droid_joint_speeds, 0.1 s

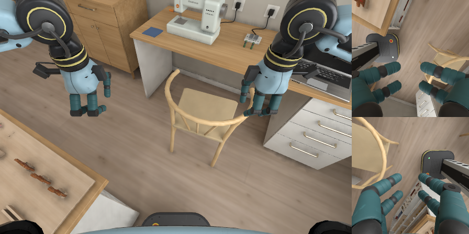R joints 98 59 -83 120 -79 100 63, 399 -202 241, 0 0 -100, -100 0 0, 28, tips 19 -23 131, 19 22 131, -19 23 131, -19 -22 131. L joints 120 57 -107 121 -72 89 61, 398 200 242, 1 0 -100, 100 0 1, 28, tips 19 22 109, 19 -22 109, -19 -23 109, -19 22 109. Torso joints 730. Base. Head 0 55. Camera 126 0 579, 57 0 -82, 0 -100 0

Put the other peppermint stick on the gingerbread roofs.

[0.00, 0.02, 0.01, 0.03, 0.01, 0.00, 0.01, 0.74, 0.000, 0.000, 0.000, 0.000, 0.000, 0.000, 0.000, 0.000, 0.000, 0.000, 0.000, 0.000, 0.01, 0.01, 0.01, 0.02, 0.00, 0.00, 0.02, 0.75, 0.000, 0.000, 0.000, 0.000, 0.000, 0.000, 0.000, 0.000, 0.000, 0.000, 0.000, 0.000, 0.000, 0.240, -0.092, 0.08, 0.00, 0.00]
